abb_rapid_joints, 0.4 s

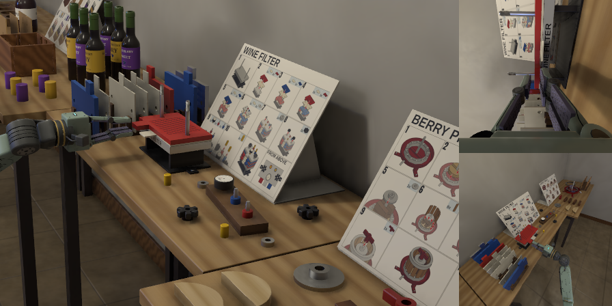R joints 143 17 -103 131 -93 62 41, 659 -129 84, 89 45 -1, 0 -1 -100, 17. Torso joints 592. Base. Camera 876 -1866 655, 3 94 -34, 100 -2 3
MoveAbsJ [142.9,17.2,-103.0,131.5,-92.8,61.6,41.4], vmax, fine, tool0;
g_MoveTo 16.5;
Set_torso [591.5];
Set_base [0.0,0.0,0.0];

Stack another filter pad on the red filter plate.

MoveAbsJ [114.4,29.0,-75.6,141.6,-103.7,70.9,70.3], vmax, fine, tool0;
g_MoveTo 14.7;
Set_base [0.1,0.0,0.0];
